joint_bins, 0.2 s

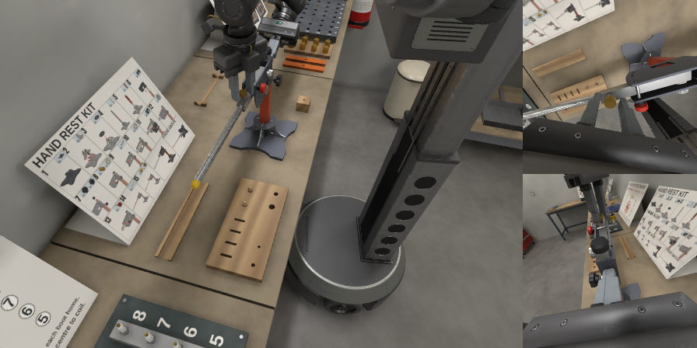R joints 42 49 -80 127 -17 -14 -129, 383 -53 263, 22 88 -42, 97 -24 0, 0. L joints 100 21 -110 121 -70 0 144, 428 142 297, -1 -2 -100, -70 -72 2, 32. Torso joints 938. Base. Camera 329 782 771, 5 -64 -77, -100 -9 1

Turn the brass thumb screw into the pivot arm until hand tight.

128 128 128 128 128 128 128 0 128 128 128 128 128 128 128 59 128 128 128 128
